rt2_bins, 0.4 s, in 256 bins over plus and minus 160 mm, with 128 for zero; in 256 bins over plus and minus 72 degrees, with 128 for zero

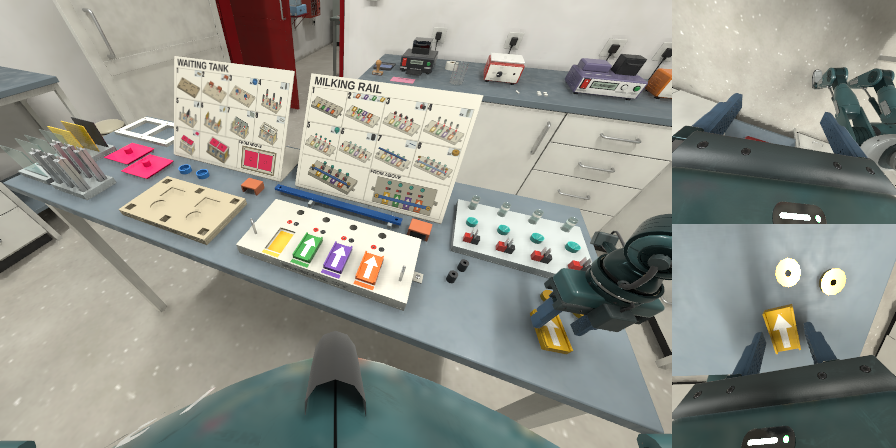R 303 -384 34, 0 0 -100, -21 -98 0, 54. L 217 472 206, 0 0 -100, -19 -98 0, 110. Base. Head 0 45. Camera 110 0 474, 70 0 -71, 0 -100 0

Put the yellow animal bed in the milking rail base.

0 126 129 117 128 128 128 129 128 128 128 128 128 128 0 128 128 128 128 128
